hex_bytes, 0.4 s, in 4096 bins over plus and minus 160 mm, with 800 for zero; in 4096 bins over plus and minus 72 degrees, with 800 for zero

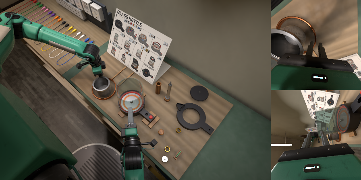R -64 724 313, -7 0 100, 0 100 0, 34. L -257 854 621, 2 100 4, -16 -3 99, 19. Base. Camera 916, -5 86 51, 100 6 0

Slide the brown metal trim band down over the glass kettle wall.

800800800800800800B077F5801883803803800D44800800800
